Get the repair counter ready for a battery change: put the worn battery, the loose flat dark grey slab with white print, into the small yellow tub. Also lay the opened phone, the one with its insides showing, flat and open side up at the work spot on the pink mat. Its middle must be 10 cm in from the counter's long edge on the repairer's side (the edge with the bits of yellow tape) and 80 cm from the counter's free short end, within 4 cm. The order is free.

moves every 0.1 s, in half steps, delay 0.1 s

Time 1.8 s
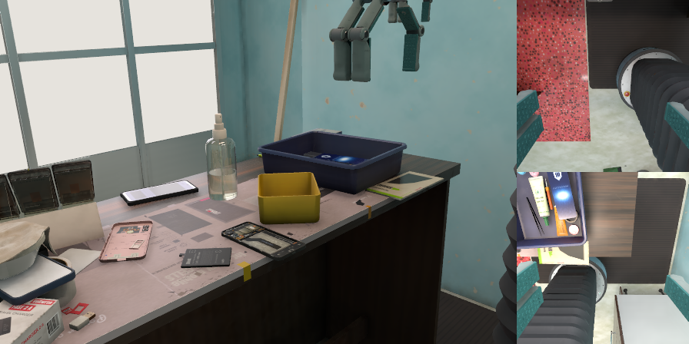C517 R594500548500600500573500568120e632461507 L537517398500600500573500568120e548467340

hold
R500502500 L500502500
R500510500e500512500 L500510500e500512500
R500522500e500524500 L502522499e500522500
R500534500e500536500 L502534499e500534500
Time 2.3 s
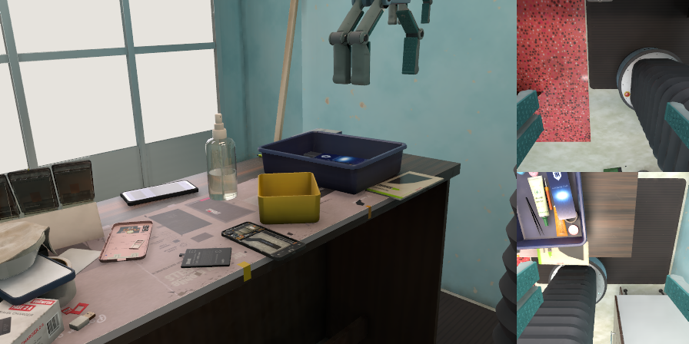C517 R594502548499600500573500568120e633462507 L537519398500600500573500568120e548468340

R500540500e500542500 L500542500e500542500
R500550500e500548500 L501550502e503552500
R500552500e502548499 L500550500e504554502
R500540500e500540500 L498540501e501542502
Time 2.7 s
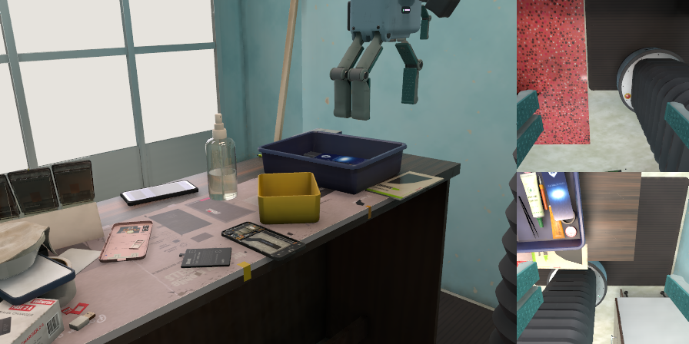C517 R594512548500600500573500568120e633471507 L537529398500600500573500568120e549478340

R500536500e500538500 L500536500e500538500
R502540499e500540500 L502538499e500540500
R502538499e500540500 L500538500e500538500
R500534500e500536500 L500534500e497536500
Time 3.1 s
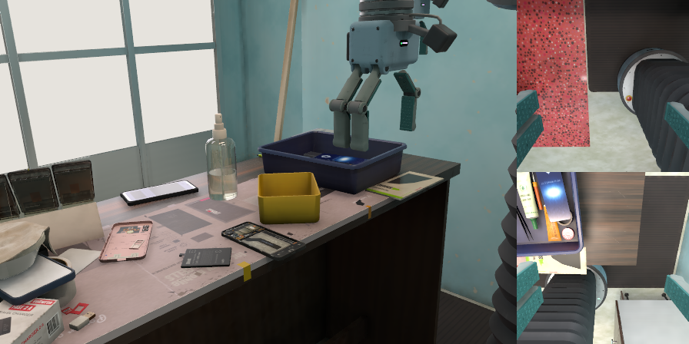C517 R594521548500600500573500568120e633480507 L537538398500600500573500568120e549487340

R500538500e500540500 L500538500e500538500
R500536500e500538500 L500538500e500538500
R500538500e500538500 L500538500e500538500
R500540500e500540500 L500540500e500540500
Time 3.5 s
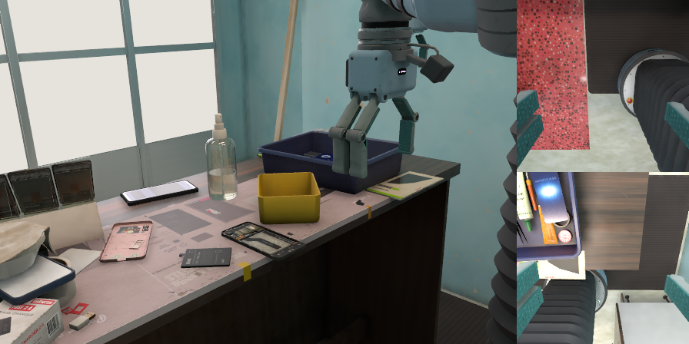C517 R594530548499600500573500568120e633489507 L537547398500600500573500568120e549496340

R500538500e500540500 L500538500e500538500
R500538500e500540500 L500538500e500538500
R500538500e500540500 L500538500e500538500
R502540499e500542500 L503540500e500542500
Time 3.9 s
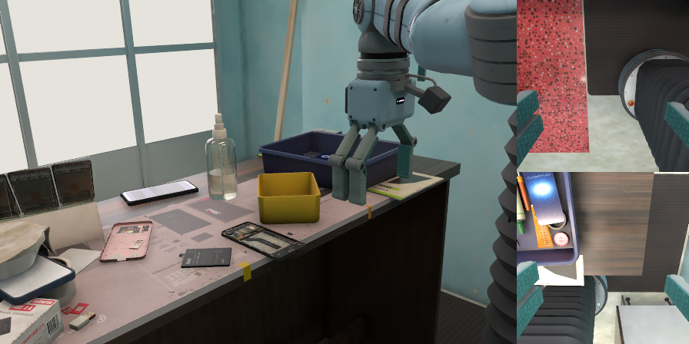C517 R594539548499600500573500568120e633498507 L537555398500600500573500568120e549504340

R503540500e500542500 L502540499e500540500
R501536502e500538500 L500534500e497536500
R500526500e498530501 L500524500e494524499
R500512500e498516501 L500512500e496512498
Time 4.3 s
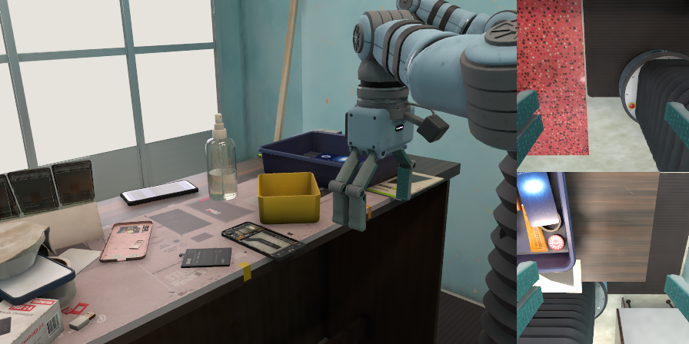C517 R594547548500600500573500568120e633507507 L537563398500600500573500568120e549513340

hold
hold
hold
hold
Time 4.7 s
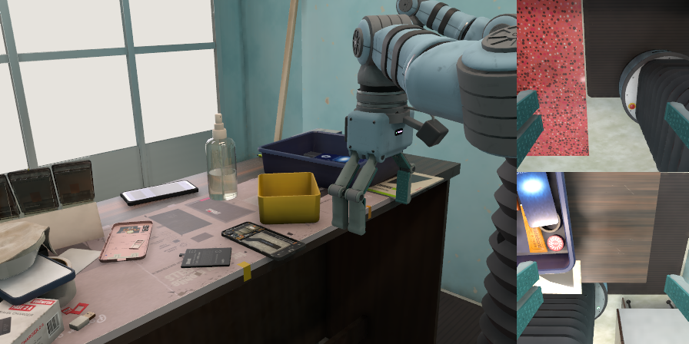C517 R594547548499600500573500568120e632508507 L537564398500600500573500568120e548514340

hold
L481506508502494506500
L459510519505488509493
L435516528506478510500
L416522536505470512488
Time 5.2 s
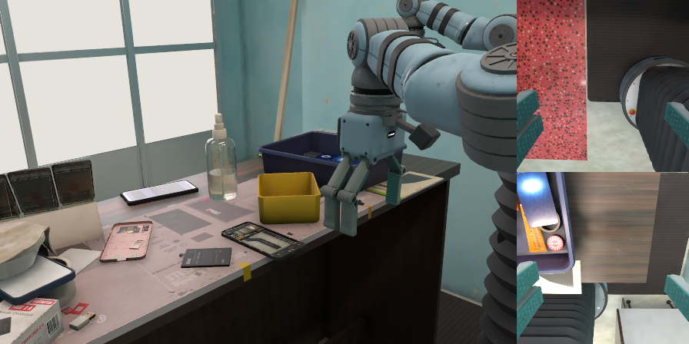C517 R594547548499600500573500568120e632509507 L533565400497600502570501571120e549519342

L410522539503464510500
L410522542503460510495
L410520542502458512500
L410518542502458512495
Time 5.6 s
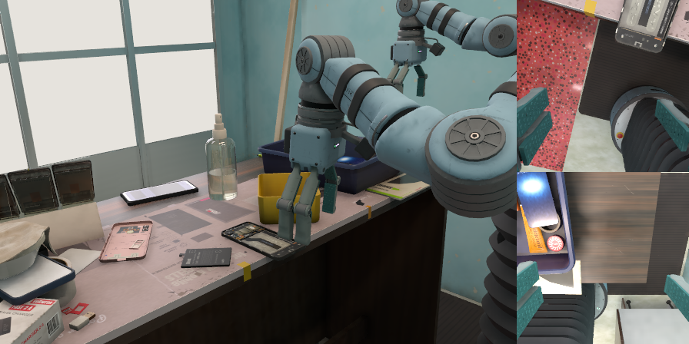C517 R594547548499600500573500568120e632509507 L513570408492600503549501587103e549535361

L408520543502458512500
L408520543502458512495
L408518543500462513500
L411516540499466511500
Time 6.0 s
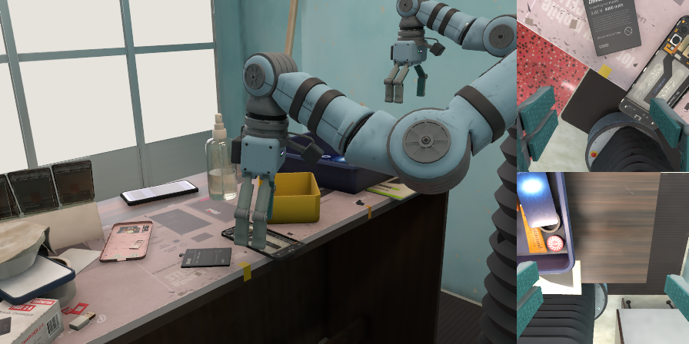C517 R594547548499600500573500568120e632509507 L493575417489599501520501598093e546536383

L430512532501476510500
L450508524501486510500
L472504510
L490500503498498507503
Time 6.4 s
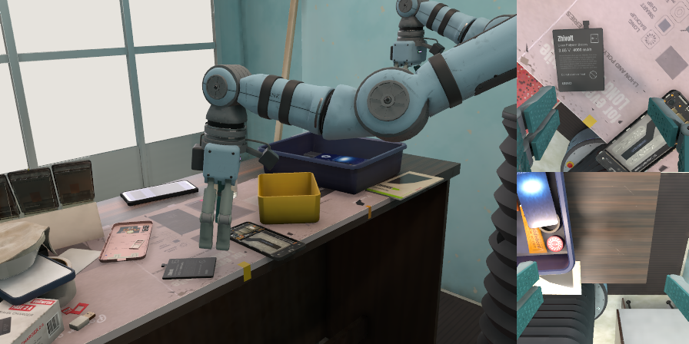C517 R594548549499600500573500568120e632509507 L478578424487599498502502600093e540525399

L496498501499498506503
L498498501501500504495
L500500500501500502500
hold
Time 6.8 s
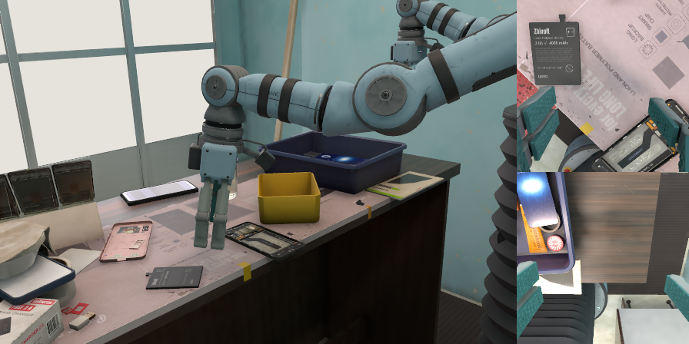C517 R594548548499600500573500568120e632509507 L477578425484599498501502600091e540525400

hold
hold
L486504483496500511497
L468508464495500519491
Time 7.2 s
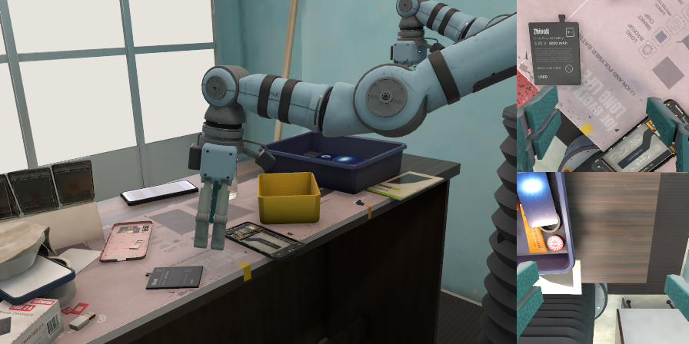C517 R594548548499600500573500568120e632509507 L476578424482598498500502600089e540525400

L451512447496500517500
L442516437496500514497
L452522449498500510500
L469526469
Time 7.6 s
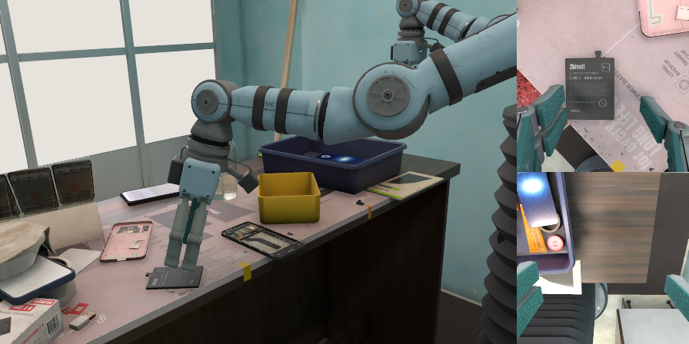C517 R594548548499600500573500568120e633509507 L466582413472596495500506600079e539524395

L486524486499500506500
L495516497
L498510501
hold
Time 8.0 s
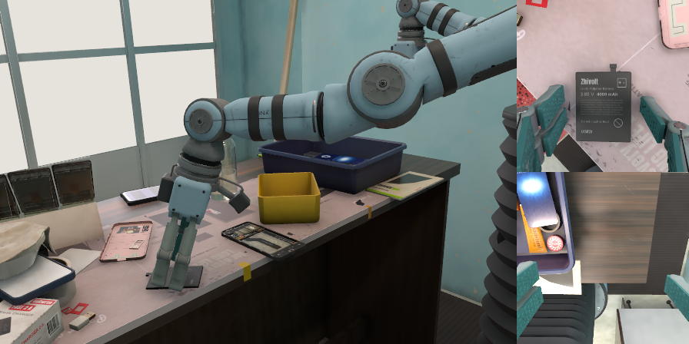C517 R594548548499600500573500568120e632509507 L463586410469595494500506600079e537521396

hold
hold
L500500500500500500474
hold
hold
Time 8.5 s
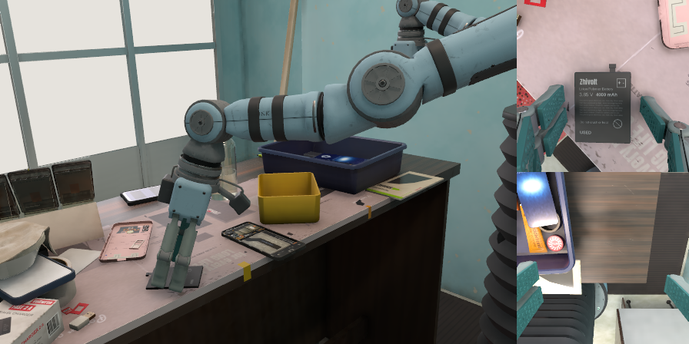C517 R594548548499600500573500568120e632509507 L463587410469595494500506600079e537520396

hold
L502500499
hold
L500490500
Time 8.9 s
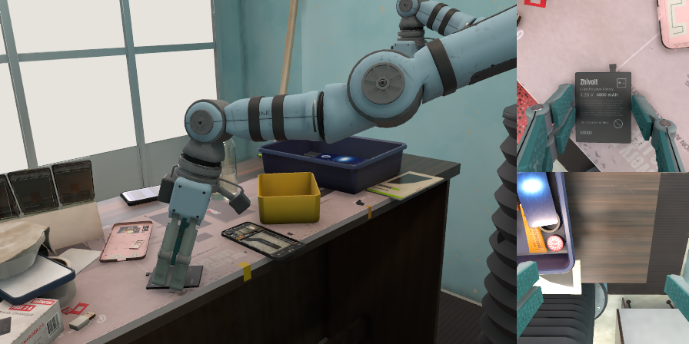C517 R594548548499600500573500568120e632509507 L463587410469595494500506600061e537521396

L501472502
L510454512
L527442532
L542444553
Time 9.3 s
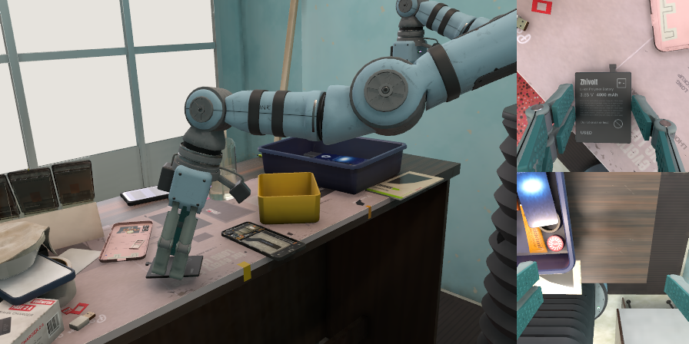C517 R594548548500600500573500568120e632509507 L463581411469595494500506600061e538523394

L555462569
L560474578
L562478584
L562478584
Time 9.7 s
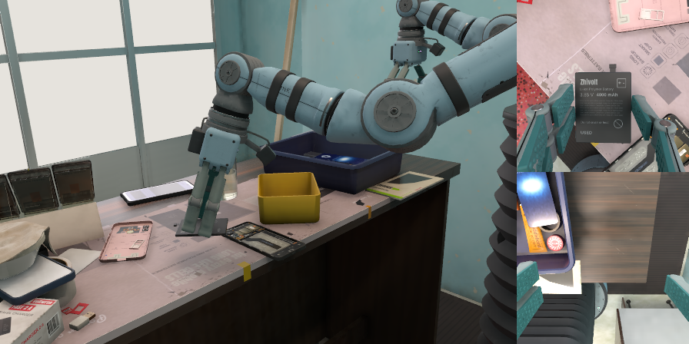C517 R594548548500600500573500568120e632508507 L475571425468595494500506600061e543530398

L564480582
L564484582
L564490582
L564496582
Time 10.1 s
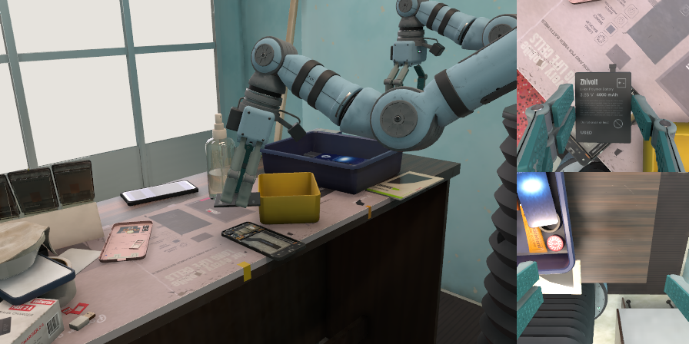C517 R594548548500600500573500568120e632509507 L488567443468595494500506600061e550533411

L565498584
L563498585
L562500584
L555502569
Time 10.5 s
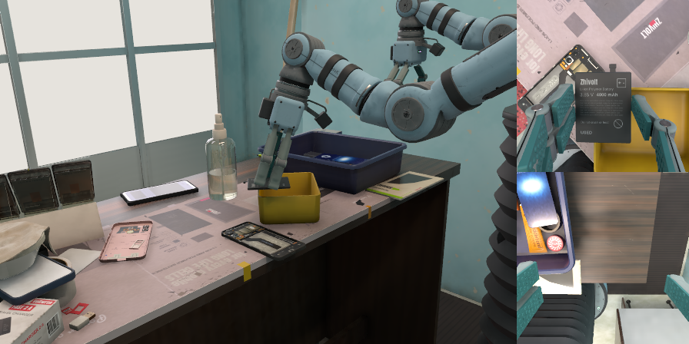C517 R594548548500600500573500568120e632509507 L502566462469595494499506600061e560532425

L541500552
L524500532
L512498514
hold
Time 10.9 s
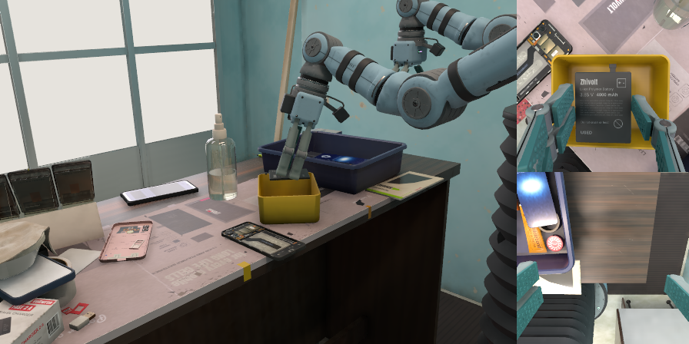C517 R594548549499600500573500568120e632509507 L512567474469595494499506600061e566529433

L499500498
hold
hold
L498518501
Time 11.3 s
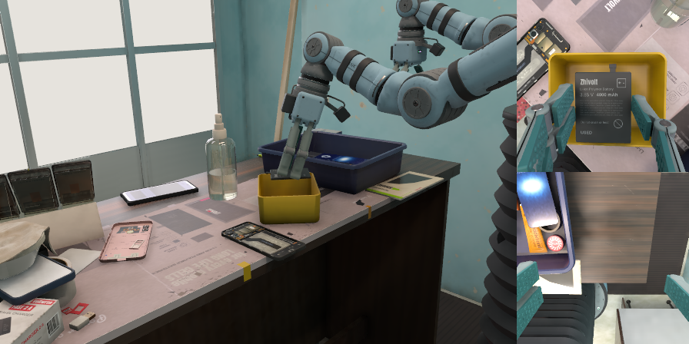C517 R594548548499600500573500568120e632509507 L512567474469595494500506600061e566529433

L496538501
L497556500
L499566498
L500558500
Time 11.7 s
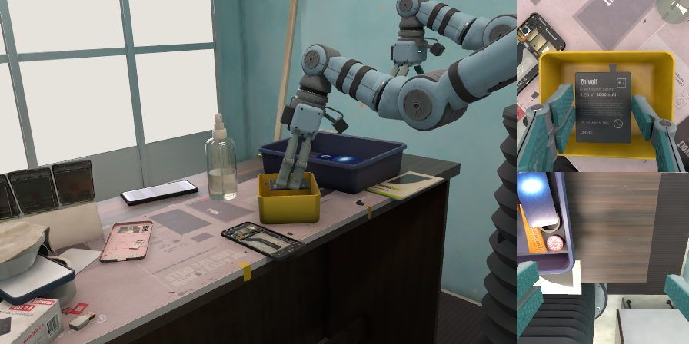C517 R594548548499600500573500568120e632509507 L511574474469595494499506600061e566530432

L501540502
L500524500
L502516499
L502508499
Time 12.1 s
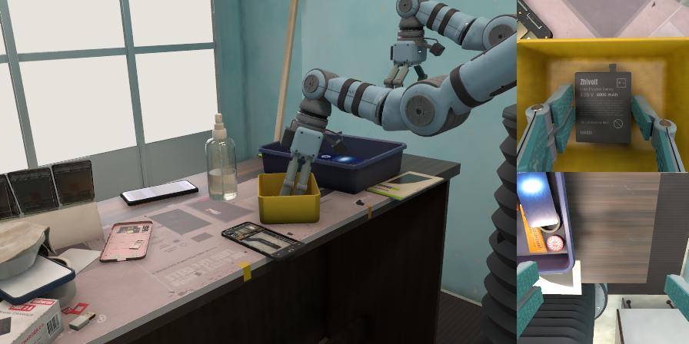C517 R594548548499600500573500568120e632509507 L511584474469595494500506600061e567532431

hold
hold
L500500500500498500515
L500500500500498500510
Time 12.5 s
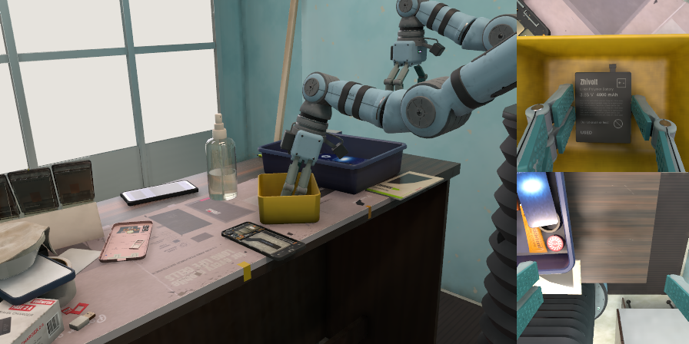C517 R594548548499600500573500568120e632509507 L511585474469595494500506600061e567532431

hold
hold
L500496500
L499476498503502495500
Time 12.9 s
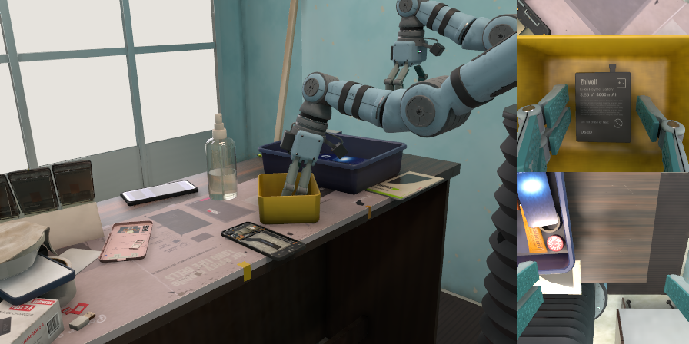C517 R594548548499600500573500568120e632509507 L511585474469595494499506600071e567532431

L497452497508502488500
L495430488509504489500
L494418471509512492508
L490444438503528495500
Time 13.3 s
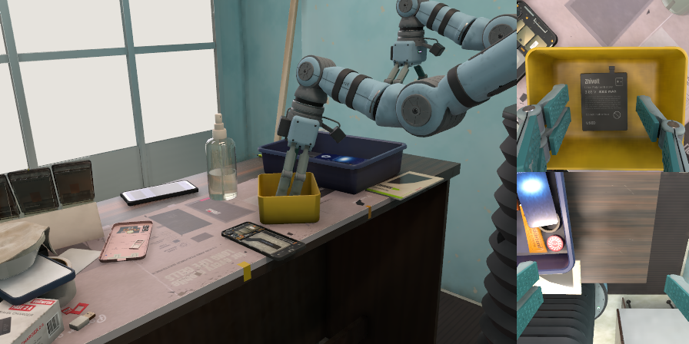C517 R594548548499600500573501568120e632509507 L511575473474597500501500600071e564532429

L485476411499548498513
L482496395497560503500
L483500389495566504506
L484504391491564505500
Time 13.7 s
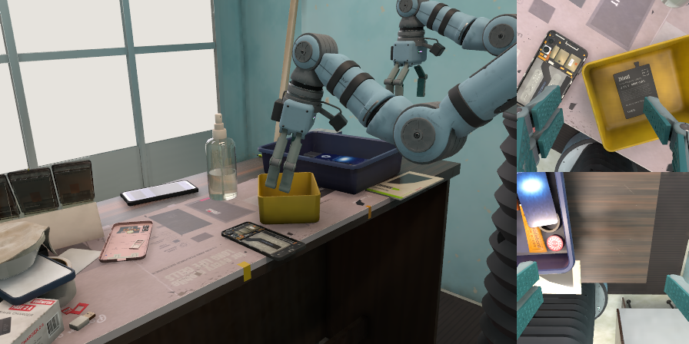C517 R594548548499600500573501568120e632508507 L508567456476596510533498594085e559540413

L484508396488558505503
L487512419488544502500
L492514447492526499500
L497510471496512498500
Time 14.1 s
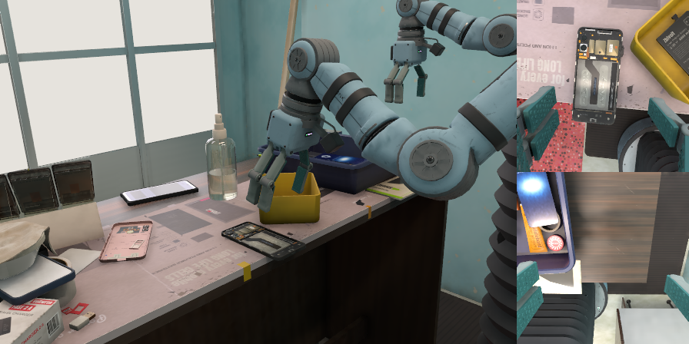C517 R594547548499600500573500568120e632508507 L505569435477596515569505572094e553543388

L499502490
hold
hold
L499518498495500494503
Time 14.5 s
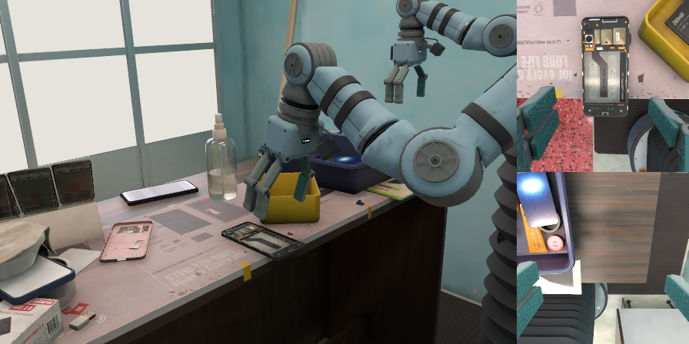C517 R594548548499600500573500568120e632509507 L504570432478597515573506568094e552543384

L497538497493500488494
L499552498494500487500
L499558498494500490500
L500550497
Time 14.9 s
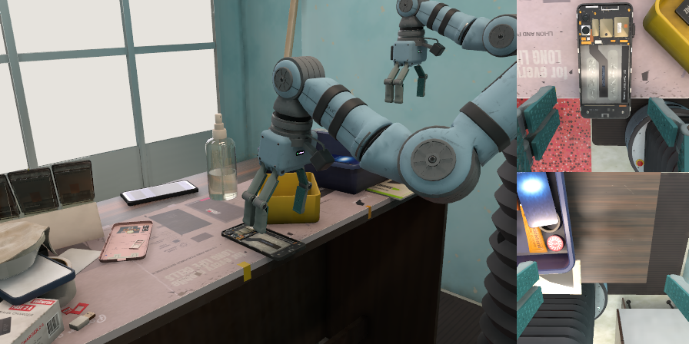C517 R594548548499600500573500568120e632509507 L504577431486598511574503568088e552543387

L502534499499500498500
L502524499
L500516500
hold
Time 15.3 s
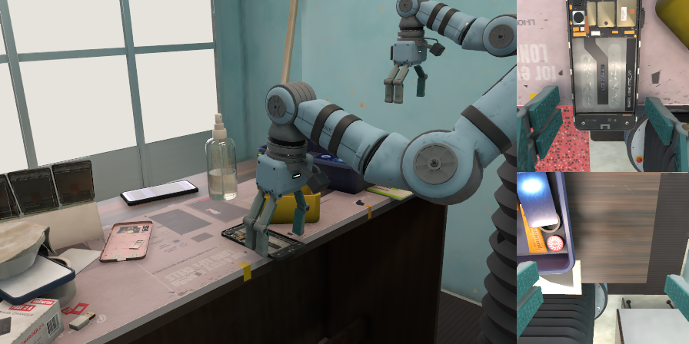C517 R594548548499600500573500568120e632509507 L504586431489599509574502567088e554544388

L500502500
hold
hold
L500500500500500500473
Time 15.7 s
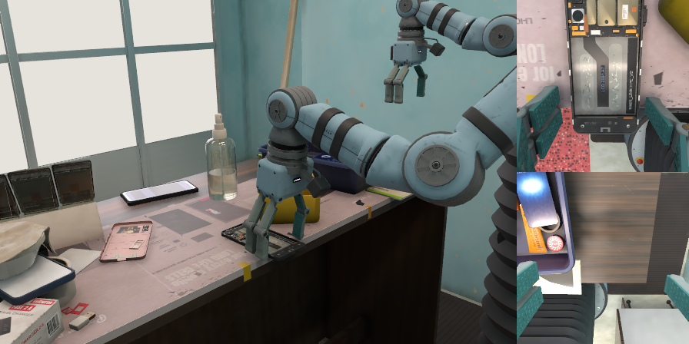C517 R594548548499600500573500568120e632509507 L504587431489599509574502568088e554545388

hold
hold
hold
L500496500
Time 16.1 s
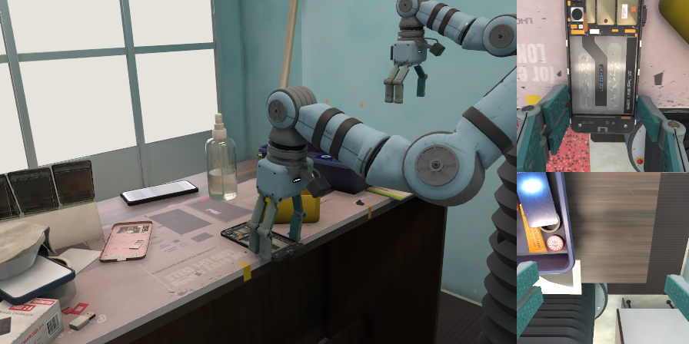C517 R594548548499600500573500568120e632509507 L504587431489599509574502568072e554545388

L499484498
L493472498
L468468490
L439470480
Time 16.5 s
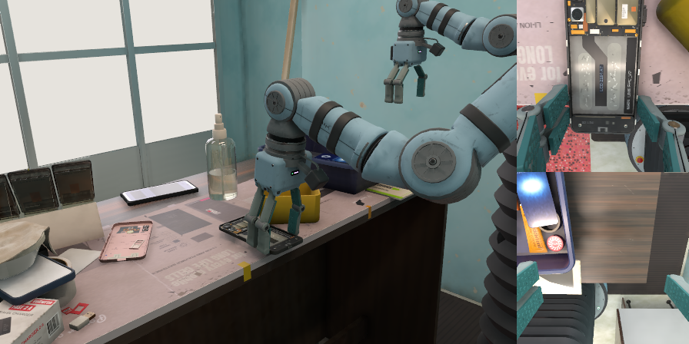C517 R594548548499600500573500568120e632509507 L502583430489599509574502567072e553544388

L420484476
L409496475500498503500
L409506475
L422512479
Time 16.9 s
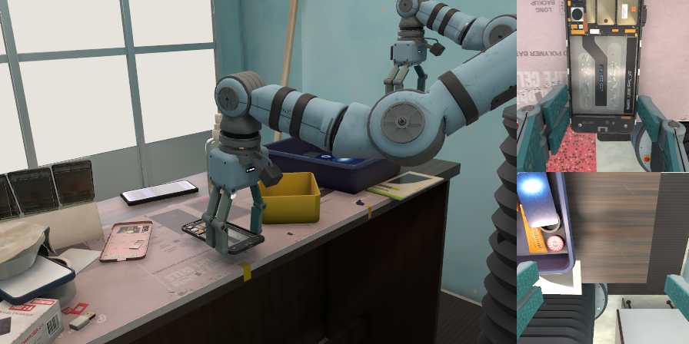C517 R594548548499600500573500568120e633509507 L484581425492599509574500568072e543532392

L453518487
L479522494
L493518498
L497514500
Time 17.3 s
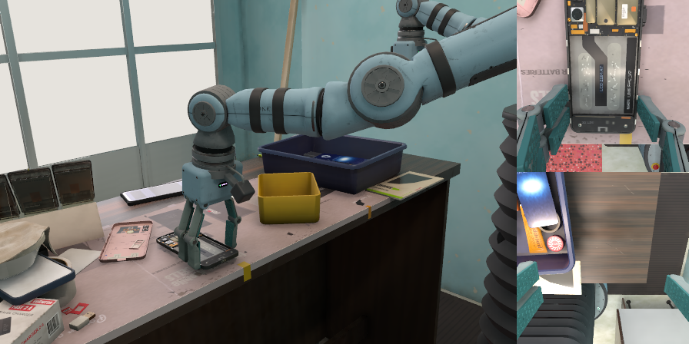C517 R594548548499600500573500568120e632509507 L476586423490599509573502568072e538521398

L500508500
hold
hold
L500500500500500500514
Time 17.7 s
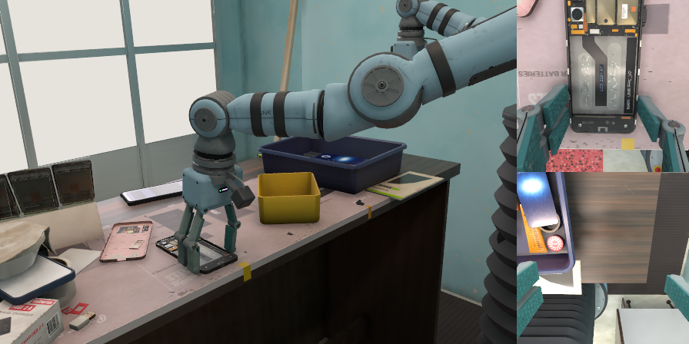C517 R594548548499600500573500568120e632509507 L475587423489599509573502568072e538521398

L500500500500500500513
hold
hold
L502496499
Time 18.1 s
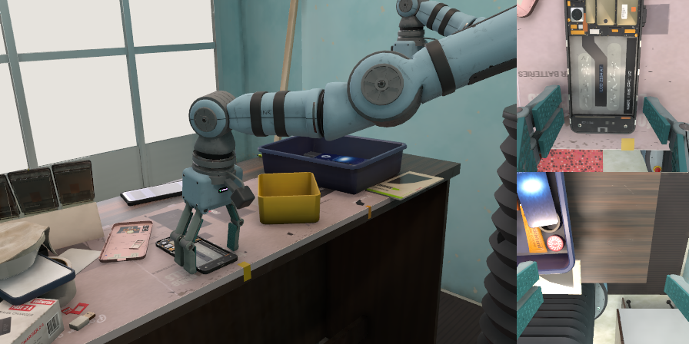C517 R594548548499600500573500568120e632509507 L475587423489599509573502568085e538521398

L502482499
L502466499500500500513
L504448499
L510434497500500500524
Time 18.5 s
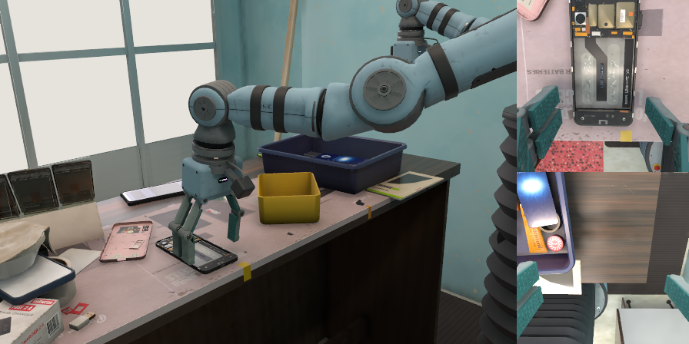C517 R594548548500600500573500568120e632509507 L476582423488599508573503568095e538522397

L519430495
L525434492500500497515
L524450491
L518468493
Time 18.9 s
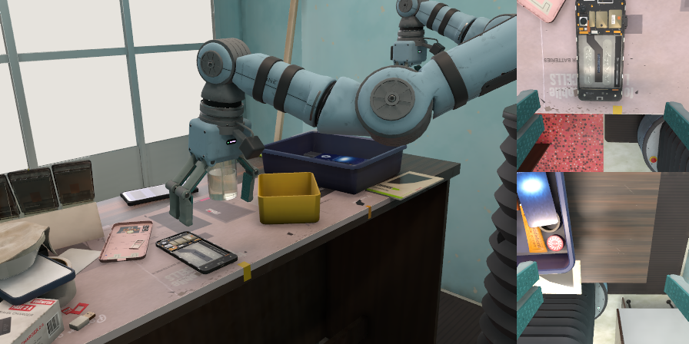C517 R594548548500600500573500568120e632508507 L480567421487599508573504568120e539525391

L510486497
hold
L500498500
hold
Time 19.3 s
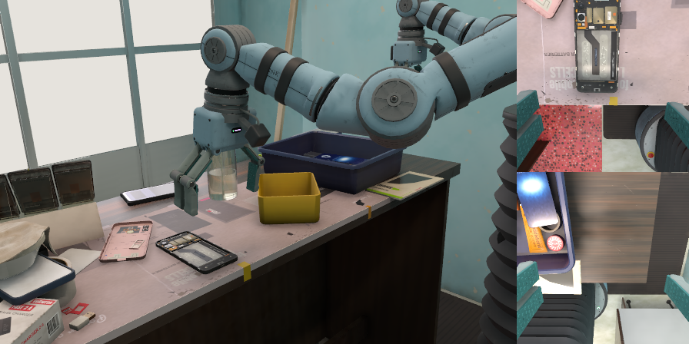C517 R594548548500600500573500568120e632509507 L481564421489599508573503568120e539525389

hold
hold
hold
hold
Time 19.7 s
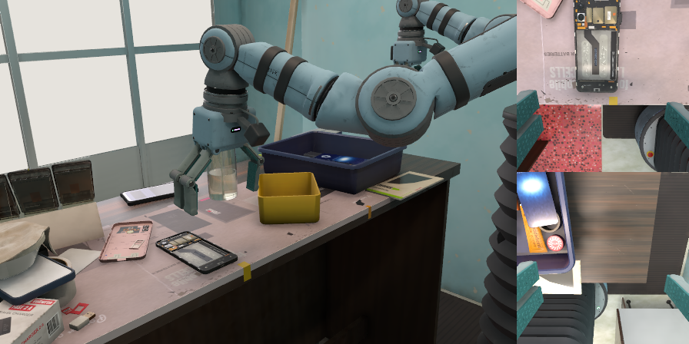C517 R594548548499600500573500568120e632509507 L481564421489599508573502568120e539525390

hold
hold
hold
hold
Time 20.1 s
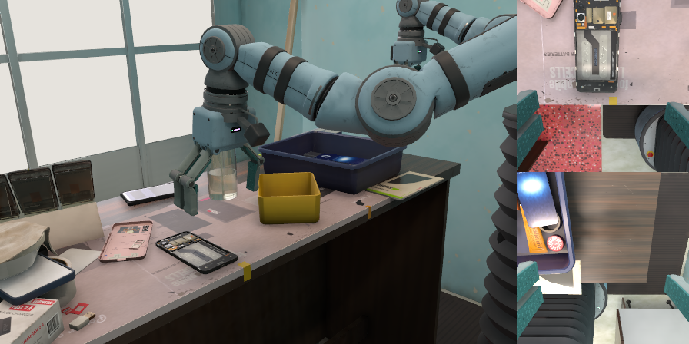C517 R594548548499600500573500568120e632509507 L481564421489599508573502568120e539525390

done
